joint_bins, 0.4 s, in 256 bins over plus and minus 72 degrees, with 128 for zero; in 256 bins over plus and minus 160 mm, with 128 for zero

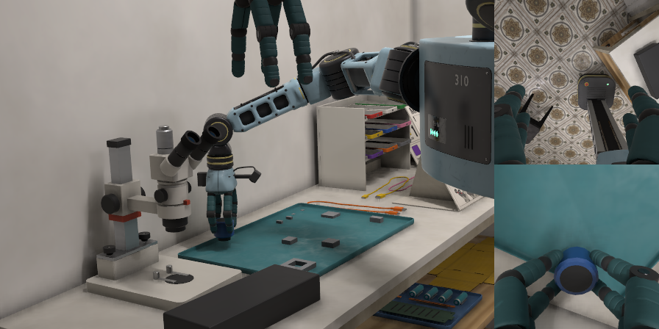R joints 109 93 -131 78 93 -68 -82, 348 -617 58, 0 0 -100, 40 92 0, 28, tips 19 -22 130, 19 22 130, -19 22 130, -19 -23 131. L joints 132 34 -102 66 -63 115 -56, 495 237 484, 0 0 -100, 0 -100 0, 112, tips 19 66 131, 19 -66 131, -19 -66 131, -19 66 131. Torso joints 679. Base. Camera 773 1107 567, -27 -94 -20, -96 28 -5

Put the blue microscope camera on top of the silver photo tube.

128 129 130 129 127 126 128 30 127 126 129 128 130 129 128 130 129 128 126 129 128 128 128 128 128 128 128 255 128 128 128 128 128 128 128 128 128 128 128 128 128 128 128 128
